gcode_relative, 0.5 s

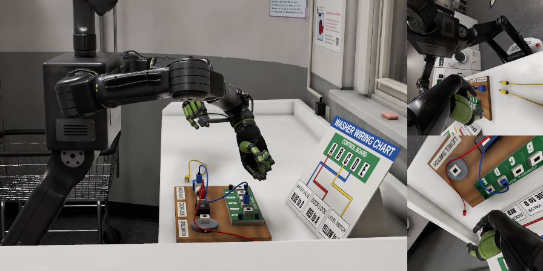R 505 -247 1037, 35 -92 -21, 12 26 -96, 15, tips 15 25 124, 15 68 125, 7 43 74, -10 40 66, -21 39 60. L 344 320 1033, 40 -41 -82, 72 69 0, 17, tips 15 -24 125, 15 -70 126, 7 -43 74, -10 -40 66, -22 -39 59. Base. Camera 376 -1820 1478, -1 98 -22, 100 1 0

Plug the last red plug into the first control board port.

T1 G91 G1 X19.9 Y-32.0 Z-3.1 A-10.4 B28.9 C19.0 S15.1
T2 G91 G1 X0.0 Y0.0 Z0.0 A0.0 B0.0 C0.0 S17.2
